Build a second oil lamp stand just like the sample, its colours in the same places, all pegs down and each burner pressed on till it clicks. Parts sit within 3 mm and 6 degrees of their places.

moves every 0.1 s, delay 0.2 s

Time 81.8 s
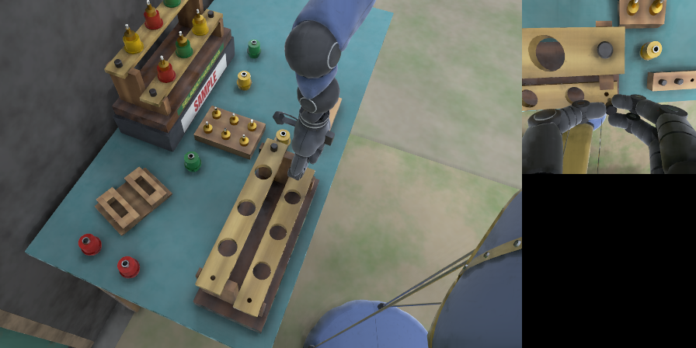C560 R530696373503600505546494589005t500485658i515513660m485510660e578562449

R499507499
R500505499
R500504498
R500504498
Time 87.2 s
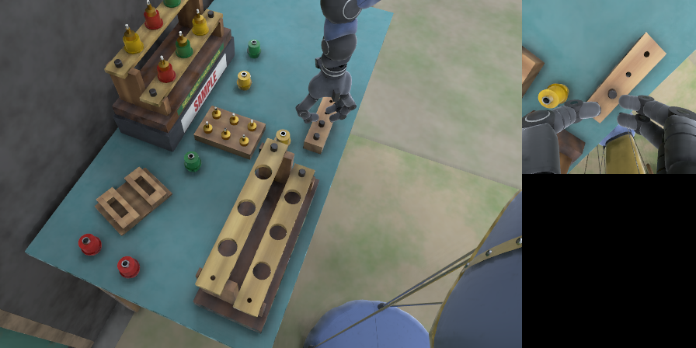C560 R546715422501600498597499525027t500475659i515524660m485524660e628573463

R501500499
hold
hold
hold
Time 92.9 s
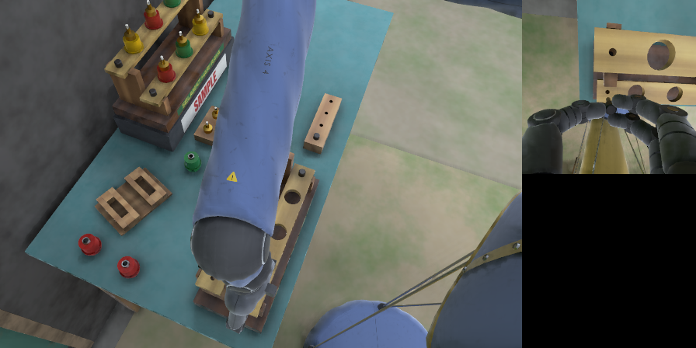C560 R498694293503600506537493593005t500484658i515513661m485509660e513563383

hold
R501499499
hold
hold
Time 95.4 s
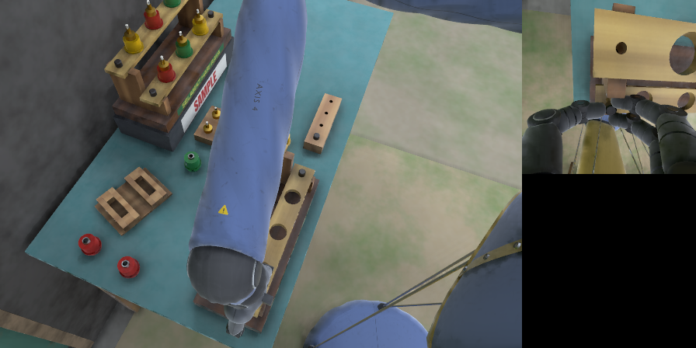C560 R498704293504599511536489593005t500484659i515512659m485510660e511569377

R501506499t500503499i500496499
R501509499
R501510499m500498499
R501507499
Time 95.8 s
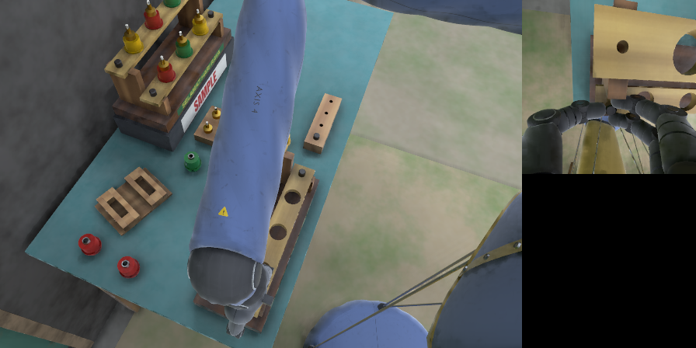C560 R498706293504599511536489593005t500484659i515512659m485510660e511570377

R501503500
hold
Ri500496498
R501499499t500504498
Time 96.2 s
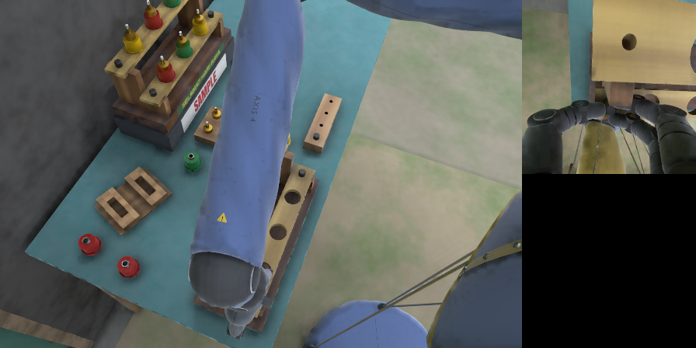C560 R498709293504599511536489593005t500484659i515512660m485510660e511572376

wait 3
Rt500502499i500498499m500499499
Rt500500501i500499500m500499500
Rt500498500i500502500m500502500
Rt500497500i500503500m500503500
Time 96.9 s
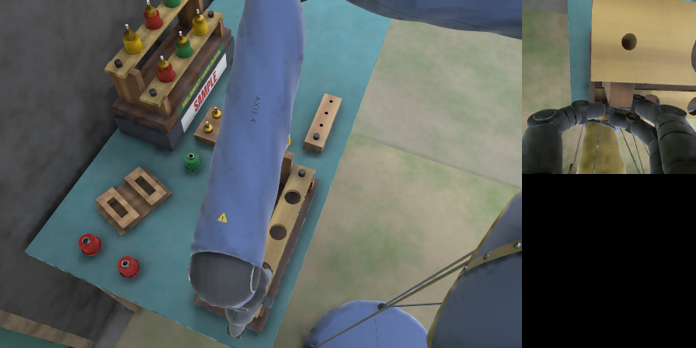C560 R498710293504599511536489593005t500484659i515512660m485510660e511572377

Rt500496500i500504500m500505500
Rt500492500i500509500m500512500
Rt500492500i500509500m500512500
Rt500496500m500509500
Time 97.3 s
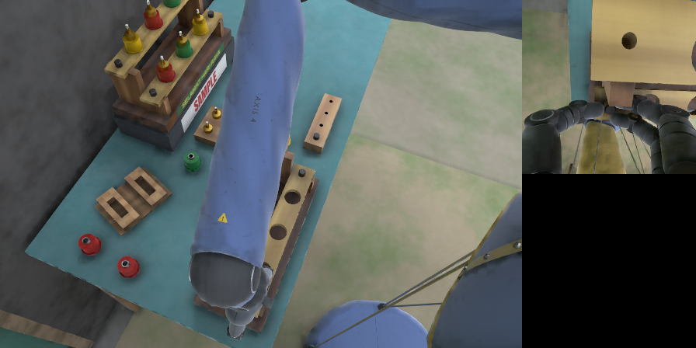C560 R498710293504599511536489593012t500480659i515515660m485513661e511573377

Ri500503500m500504500
hold
hold
hold
R500494499
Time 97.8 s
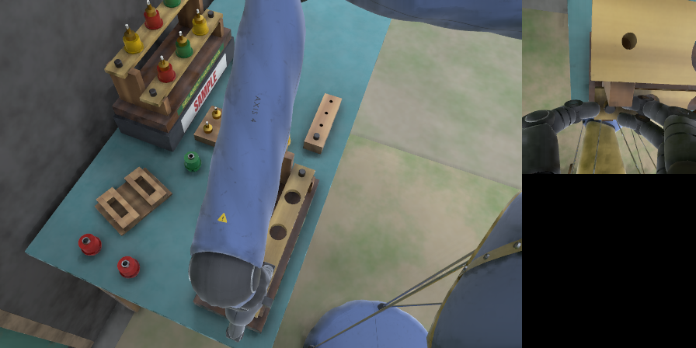C560 R498710293504599511536489593027t500475659i515523660m485524661e511573377

R500487499
R502477502
R504468506500501500500
R507464516500504500500
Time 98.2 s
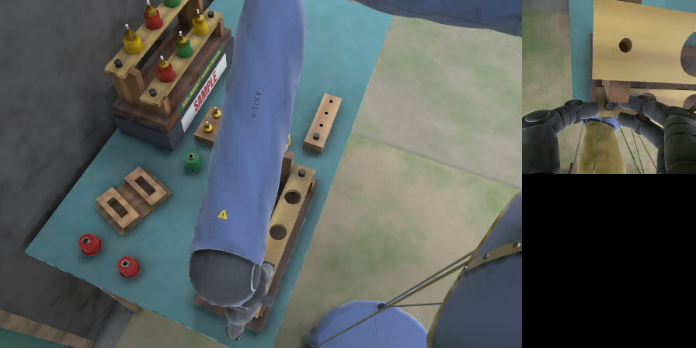C560 R498706293504599511536489593027t500475659i515523660m485524661e511571377

R512465528500506500500
R516471538499508500500e521465538
R517478543499509500500e523461536
R518484545499509499500e528471542
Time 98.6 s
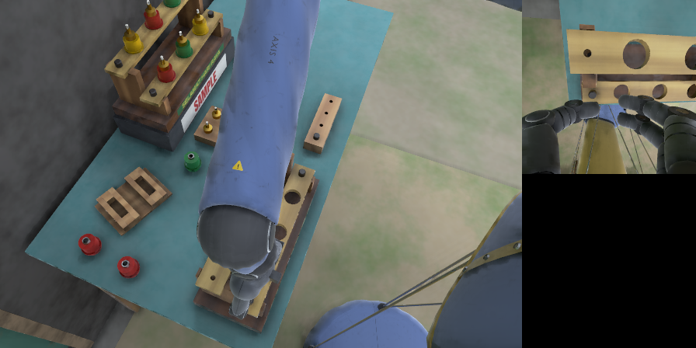C560 R502692303504599510542489590027t500475659i515523660m485524661e515560386

R519488546499510499500e533485547
R519491548499510500500e538492550
R519494548499510500500e541495550
R519496547499510500500e542496546
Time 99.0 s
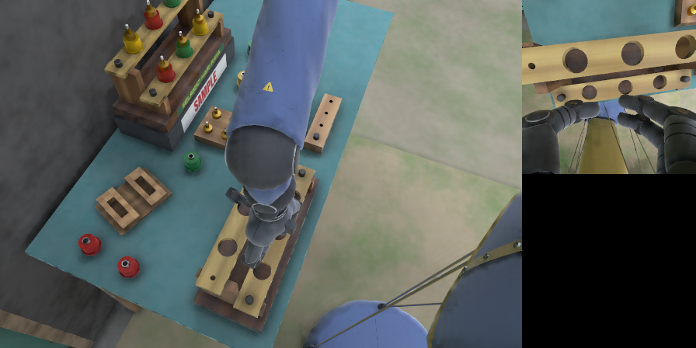C560 R510685323505600508555491583027t500475659i515523660m485524661e527548404

R519497548499510500500e544496543
R519498544500509500500e546507543
R517498542500509500500
R517499541500509501500
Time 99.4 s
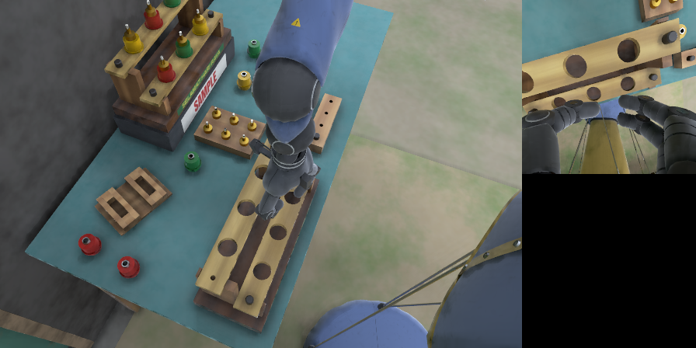C560 R518684345505600505567493574027t500475659i515523660m485524661e545545425

R517499544500509501500
R519501546499510500500
R519502546499510500500
R520505547500510501500e555502527
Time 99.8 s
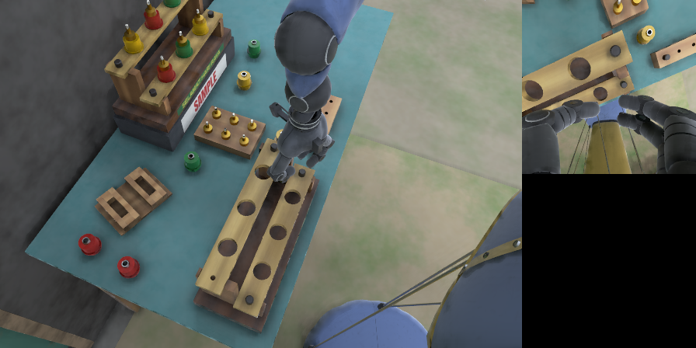C560 R525684364504600503577495564027t500475659i515523660m485524661e566547441

R519507546500509501500e554503524
R518510545500509501500e551506520
R518514545500510501500
R518518542500509501500
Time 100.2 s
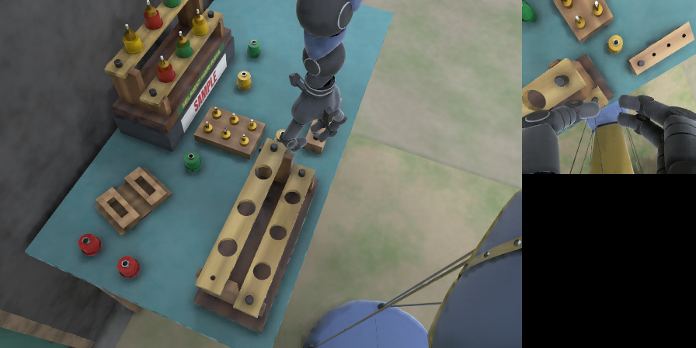C560 R533688386503600500585497552027t500475659i515523660m485524661e589548453

R516524540500508501500
R514530533500507501500
R512538527501506501500e520524505
R508540519501504501500e514528503
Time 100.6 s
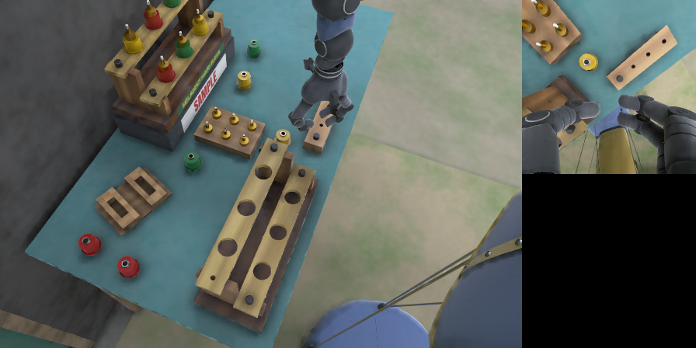C560 R540698404502600499591498540027t500475659i515523660m485524661e609554460

R504536510501502501500e511532502
R503527503
R502514500
R500506499
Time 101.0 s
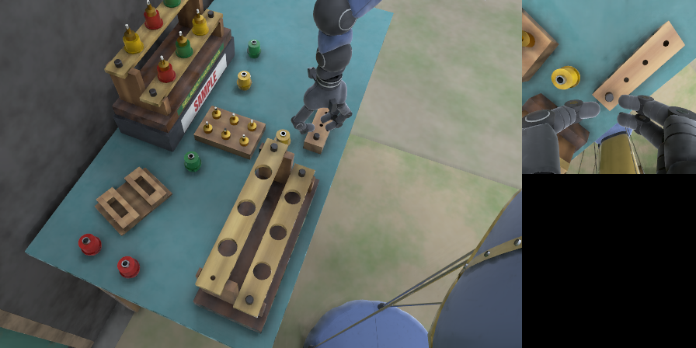C560 R543715412502600499593499536027t500475659i515523660m485524661e615566462

R499501498
hold
hold
hold
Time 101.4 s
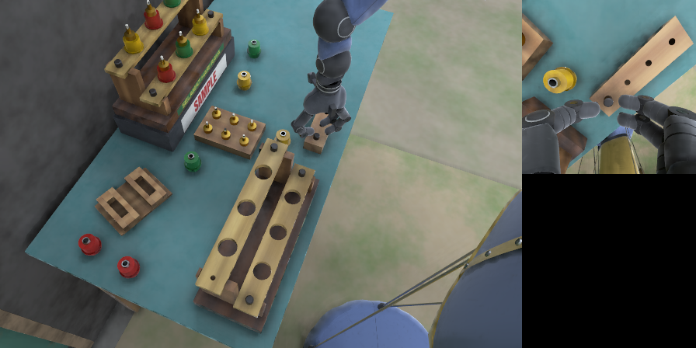C560 R543718412501600500593499536027t500475659i515523660m485524661e615569461

hold
hold
R500498498
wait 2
R499506496500501500500
R499513495
R500514496500501500500
R500511498
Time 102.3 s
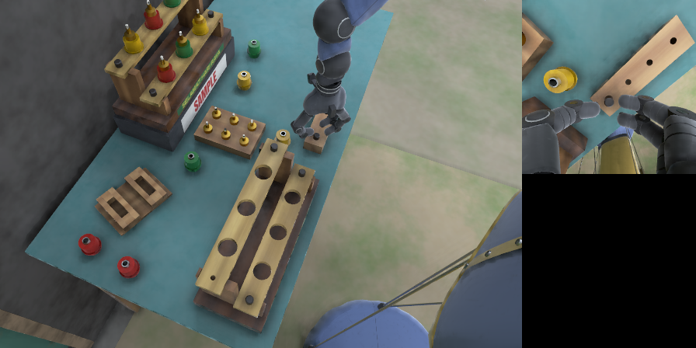C560 R543719412501600499594499535027t500475659i515523660m485524661e614570461

R500508498
R500504498
R500501498
hold
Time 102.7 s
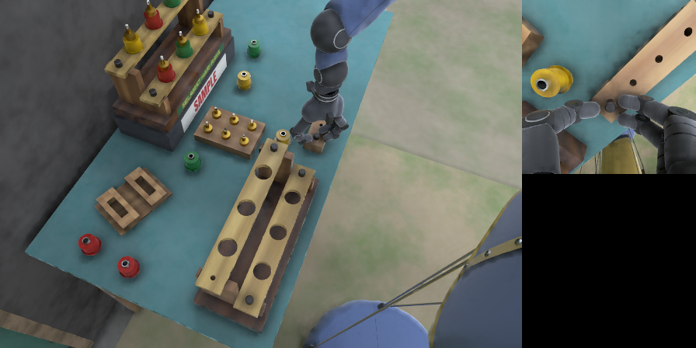C560 R543725411501600499594499534027t500475659i515523660m485524661e613574461

Rm500499500
hold
Rt500505500i500496500m500495500
Ri500495500m500495500
Ri500495500m500495500
Rt500503500i500495500m500495500
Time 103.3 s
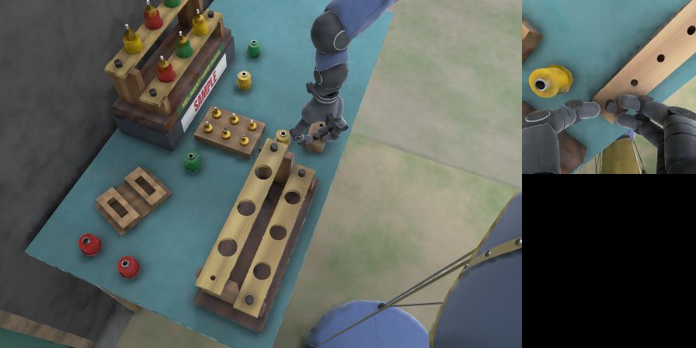C560 R542726411501600499594500534025t500476659i515523660m485523660e613575461

Rt500503500i500495500m500495500
Ri500495500m500495500
Rt500503500i500495500m500495500
Rt500498500i500500499m500495500
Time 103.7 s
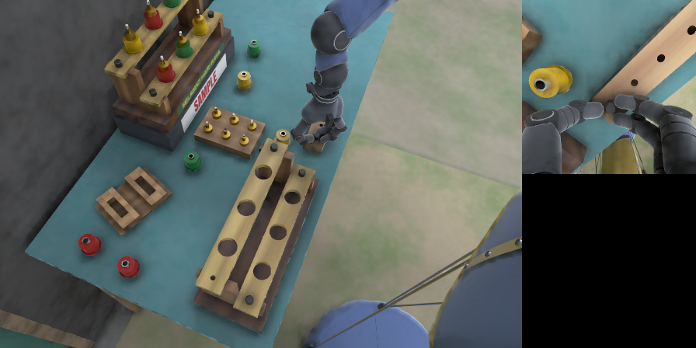C560 R542726411501600499594500534013t500481658i515517660m485516660e613575461

Rt500498500i500501500m500495500
R500498499m500495500
Rt500501500i500499500m500500499
Rt500504499i500497499m500500499
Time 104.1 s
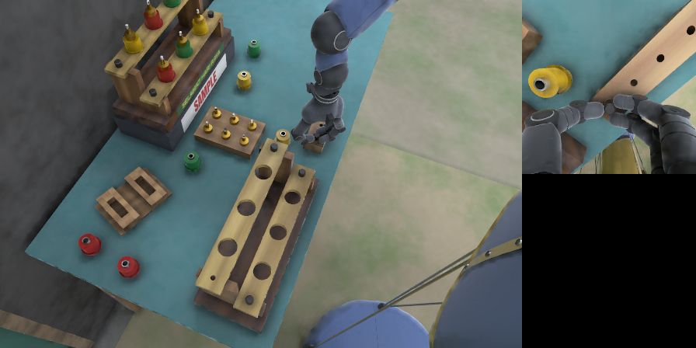C560 R543726411501600499594499534010t500481658i515516660m485511660e613575461

Rt500506498i500495498m500499498
hold
Rt500502499i500496499m500499500
R500497498t500501500i500497499m500501501
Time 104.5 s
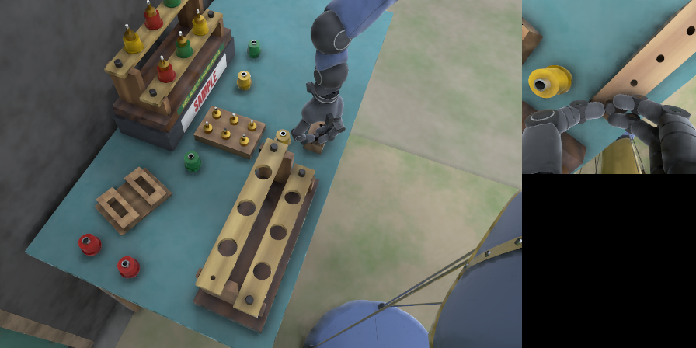C560 R543726411501600499594499534007t500483658i515515660m485509659e613575461

R499494498
R499489499
R500483499
R500475498
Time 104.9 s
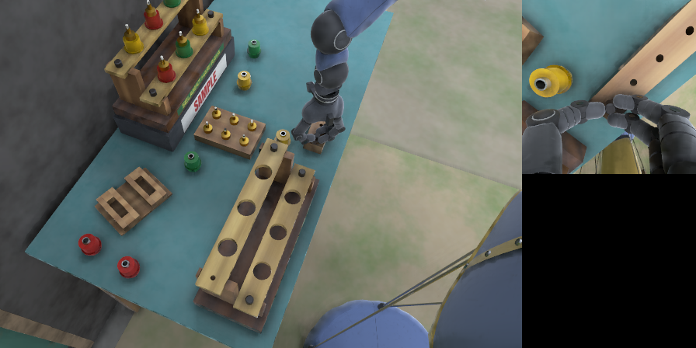C560 R542725411501600499594499534007t500483658i515515660m485509659e613574461

R500468498e505480502
R497459493500499500500e503474502
R493453487500497499500i500497498m500499499
R488455479500495499500t500502499i500496498
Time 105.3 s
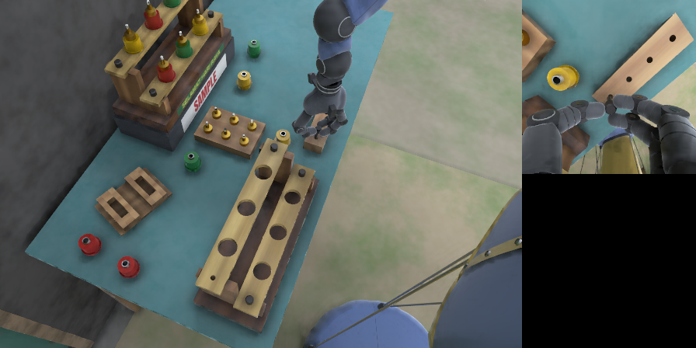C560 R542715411500600499594500534007t500483658i515515660m485509659e615568462

R483461471500494499500
R479468464500493498500t500503499m500499500e465483492
R476472460500492498500m500498500e456483488
R476478459500491499500e456488486
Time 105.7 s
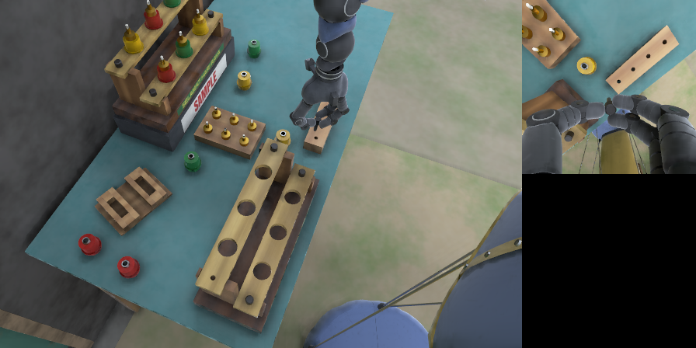C560 R538697402500600500591500540006t500483658i515514660m485509659e610557461

R476481457500491499500t500504498i500496498m500497499
R476483455500491499500
R475486456500491499500
R474488455500490499500i500495498e453495477
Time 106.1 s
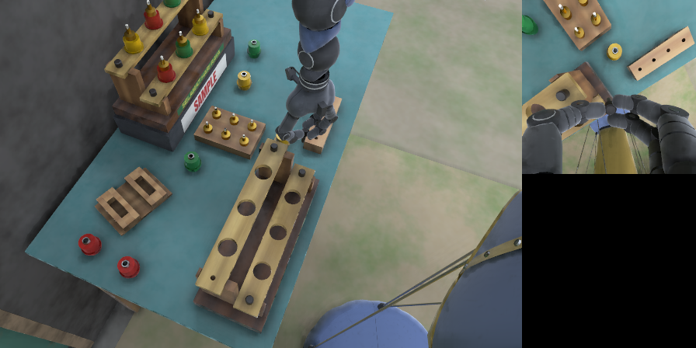C560 R528687385502600500585498552005t500484658i515514660m485508659e590550454

R474490455500490499500e453496474
R474491454500490500500e455496473
R474492454500491500500
R474493455500491500500
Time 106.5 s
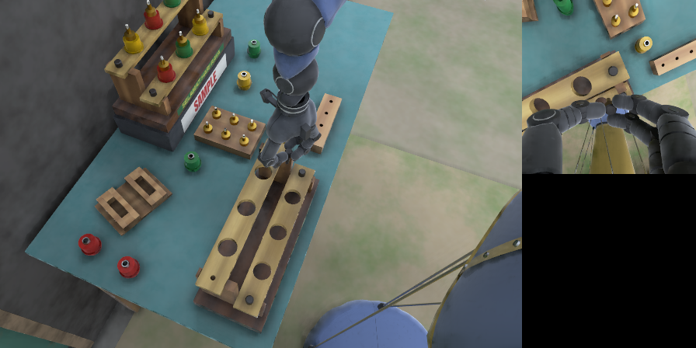C560 R517682366504600501577496564005t500484658i515514660m485508659e568548443

R475494455500490500500
R475493455501490500500
R474493454501490500500
R474493453500490500500e463497461
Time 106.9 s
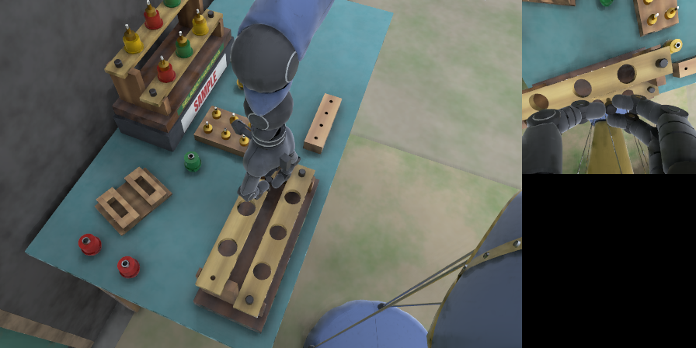C560 R506680346504600502567496575005t500484658i515514660m485508659e549547429

R475493454500491500500e467497463
R474493455500491500500e467485456
R475493456501491500500e467478450
R475493455501490500500e470485451
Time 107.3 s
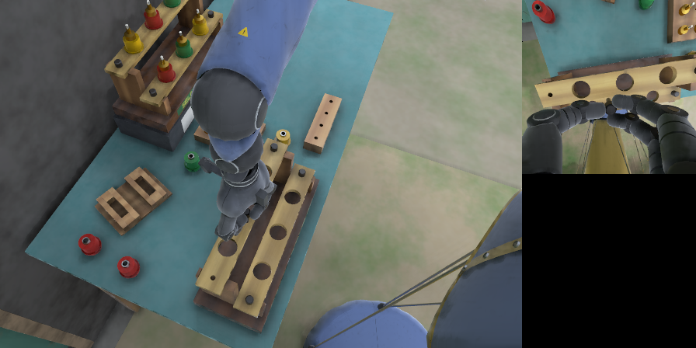C560 R494677326504600504554495584005t500484658i515514660m485508659e532546411

R475494455500490501500
R480500464500493501500
R486506475500495500500
R493508488
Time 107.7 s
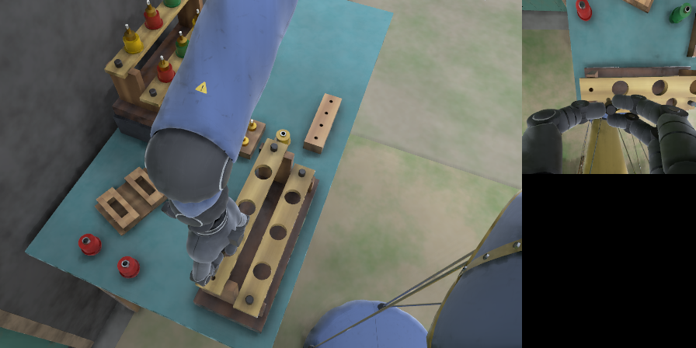C560 R484675307504600506542493591004t500484658i515514660m485508659e519539389

R499507496
R502503500
R502500500
hold
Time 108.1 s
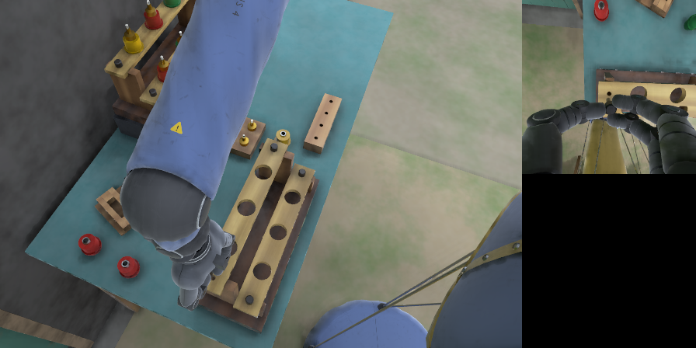C560 R479679300504600506537493592004t500484658i515514660m485508659e514542382

hold
R500499499
hold
R501500500
hold
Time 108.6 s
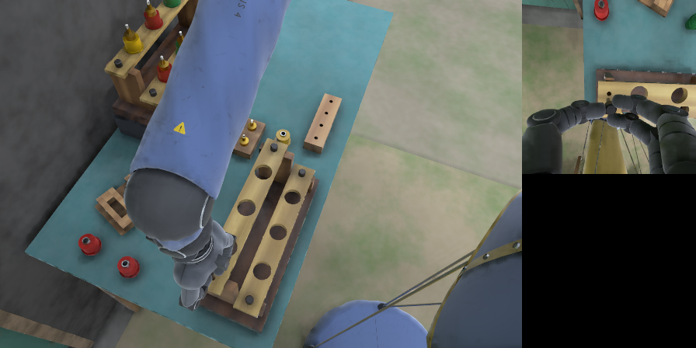C560 R480679300504600506537493592004t500484658i515514660m485508659e514542382

hold
hold
R501505500503499502500
R501512501505498503500
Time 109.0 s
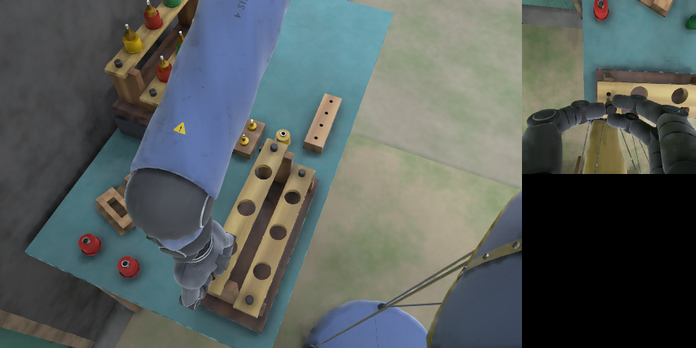C560 R480679300504600506538493592004t500484658i515514660m485508659e514542382

R501512500
R501508500
R501506500
R501505499
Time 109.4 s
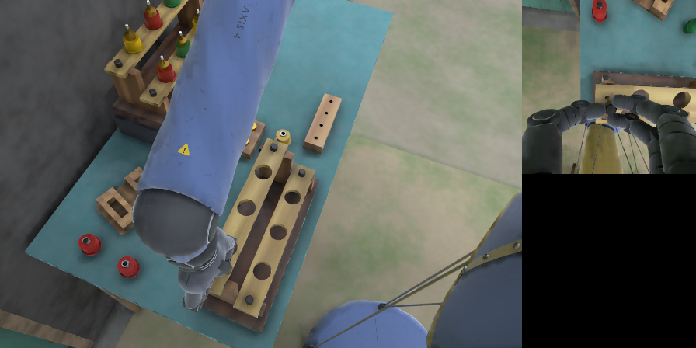C560 R480684301501600510536490593004t500484658i515514660m485508659e513544379

R501504499
R501503499
R501501499
hold
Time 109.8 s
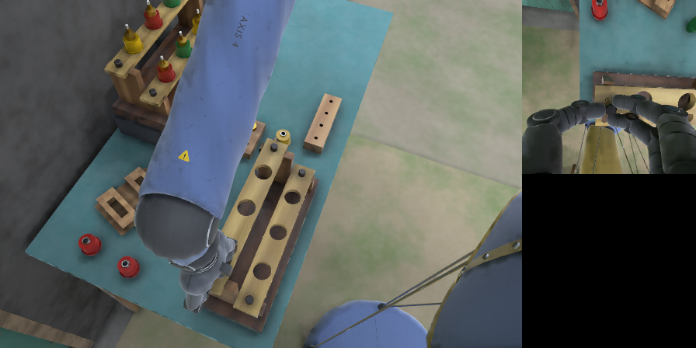C560 R480687301501600510536491593004t500484658i515514660m485508659e512546378

hold
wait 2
R501498500
hold
hold
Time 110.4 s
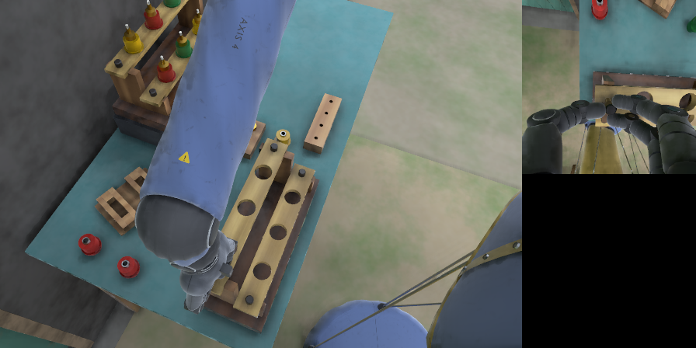C560 R480687301501600510536491593004t500484658i515514660m485508659e512546378

hold
R501502499
R501505499
R501508499
R501509499
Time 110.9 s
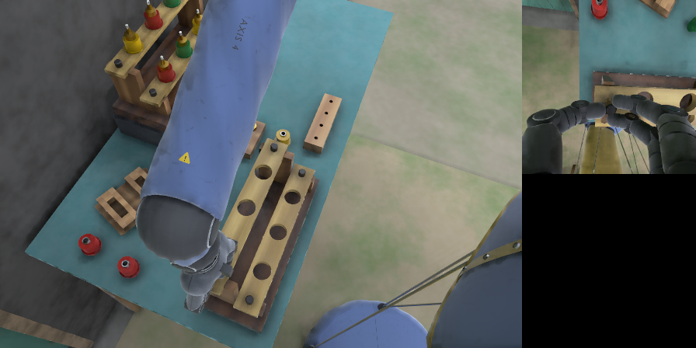C560 R480688301501600510536491593004t500484658i515514660m485508659e512547379

R501507499
R501503499
R501501500
hold
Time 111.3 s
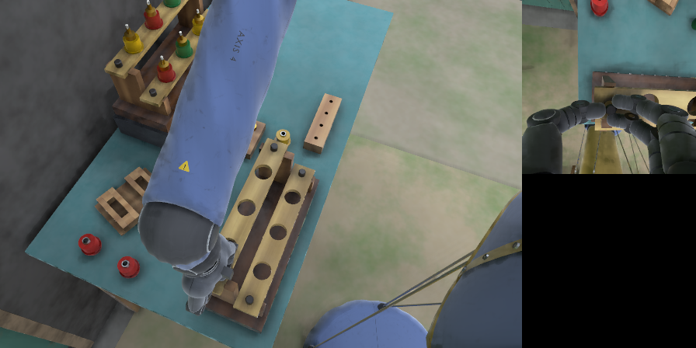C560 R480692301501600510536491593004t500484658i515514660m485508659e512550378

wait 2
Rt500502499i500497499m500499500
Rt500500499i500499500m500499500
Rt500498500i500502500m500502500
Rt500497500i500503500m500503500
Rt500496500i500504500m500505500
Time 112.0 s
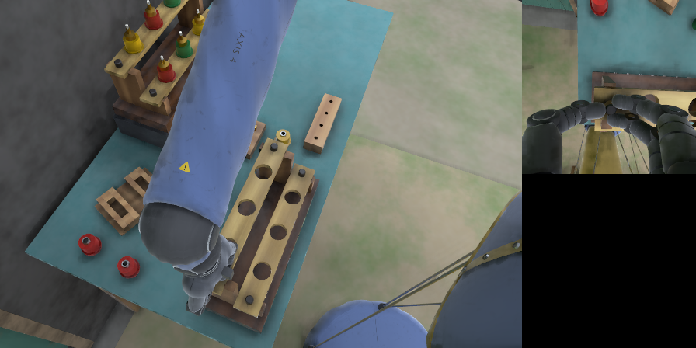C560 R480692301501600510536491593005t500484658i515514660m485508659e512550378

Rt500492500i500508500m500512500
Rm500513500
Rt500496501
Rm500505501
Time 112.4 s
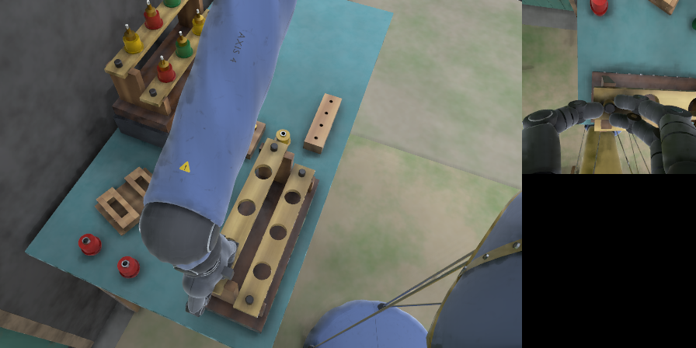C560 R480692301501600510536491593014t500479658i515518660m485513659e512550378

Rm500502501
hold
hold
R501494499
R501487499
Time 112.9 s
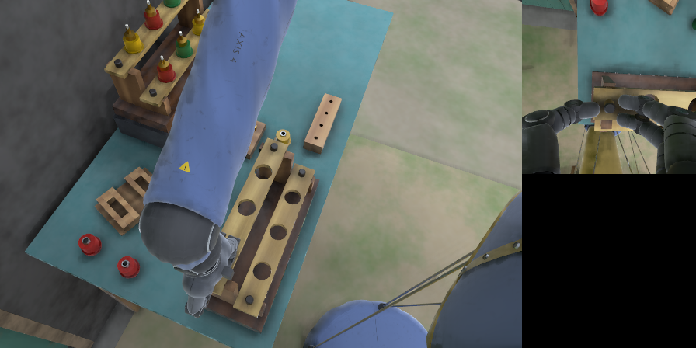C560 R480692301501600510536491593026t500475659i515523660m485523660e512550378

R500480499
R500475499
R501478499
R501489499
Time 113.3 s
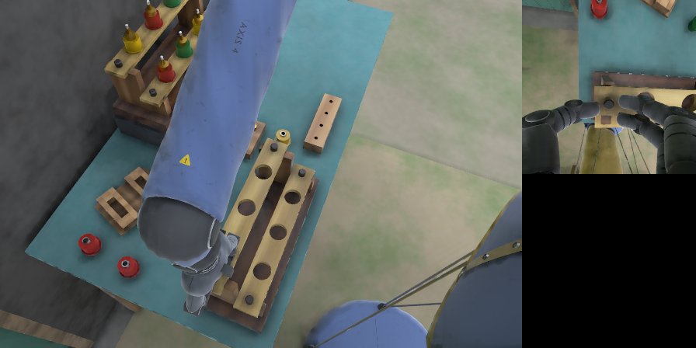C560 R480688301501600510536491593026t500475659i515523660m485523660e512547379

R501497499
hold
hold
Rt500498502i500503502m500503502
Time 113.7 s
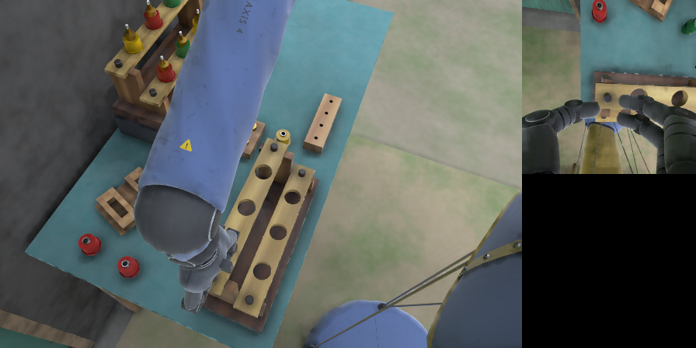C560 R480682301501600510536491593026t500475659i515523660m485523660e513543379

Rt500484513i500517513m500517513
Rt500461520i500541520m500541520
Rt500445516i500552516m500552516
Rt500454506i500546506m500546506
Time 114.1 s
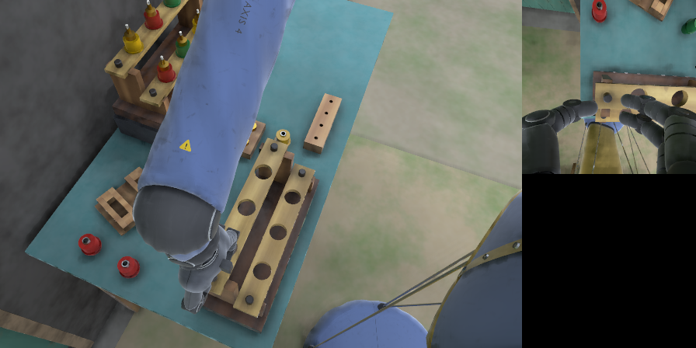C560 R480682301501600510536491593043t500467667i515532668m485532668e513543379

Rt500473499
Rt500485497i500516498m500515498
Ri500508498m500508498
hold
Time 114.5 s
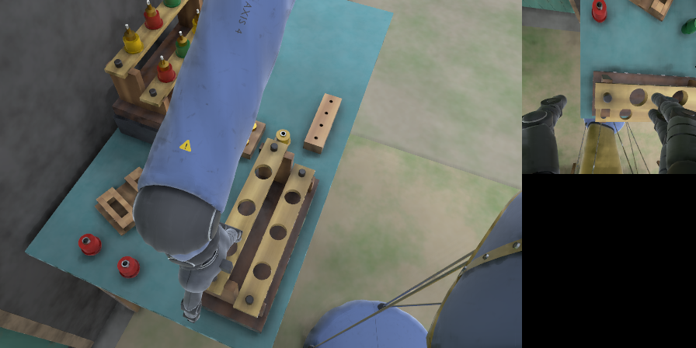C560 R480682301501600510536491593148t500414678i515584680m485584680e513543379

hold
R499492502t500509500i500492500m500492500
R497487506t500512500i500488500m500488500
R496487510t500511500i500489500m500488500
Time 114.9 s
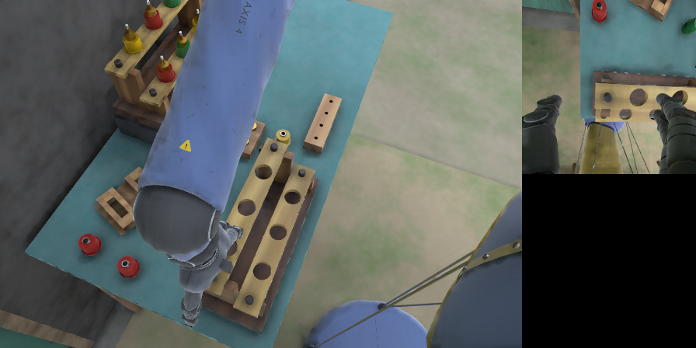C560 R480682301501600510536491593153t500408677i515590678m485590678e513543379

R496489511t500509499i500490499m500489499
R496492510t500507500i500489500m500489500
R497494507t500506500i500489500m500489500
R498494505t500506500i500488500m500488500
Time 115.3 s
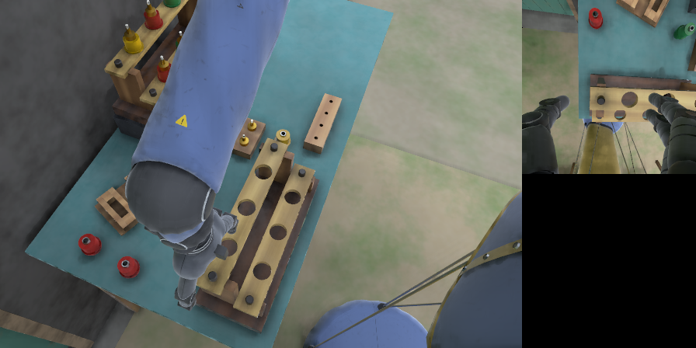C560 R478677306501600510536491593129t500423677i515575678m485574678e515539382

R498494505t500507500i500489500m500488500
R497494506t500508500i500489500m500488500
R497494507t500508500i500488500m500488500
R497495508t500508500i500488500m500488500
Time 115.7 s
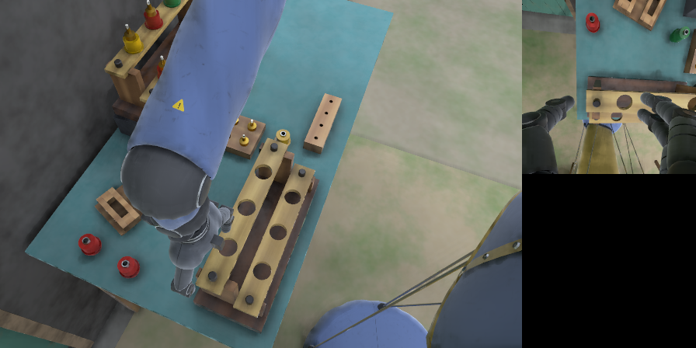C560 R477675309501600510536491593108t500431677i515561678m485560678e517538385

R497495508t500509500i500488500m500488500
R497494507t500509500i500488500m500488500e503494503
R497494507t500510500i500490500m500495500
R497495507t500509500i500495500m500495500
